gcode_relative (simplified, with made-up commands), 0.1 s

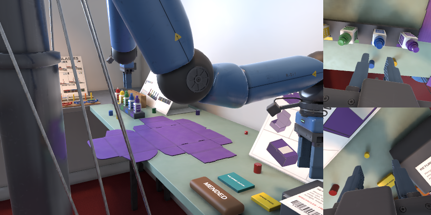R 521 -69 84, -1 -7 -100, -11 -99 7, 53. L 28 727 148, 1 0 -100, 36 -93 0, 30. Base. Camera 174 -622 366, 2 97 -24, 100 -2 -1

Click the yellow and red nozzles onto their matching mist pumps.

T1 G91 G1 X1.4 Y-1.7 Z-0.4 A-0.8 B0.3 C-0.1 S62.1
M100 (base) 0.5 0.0 0.1
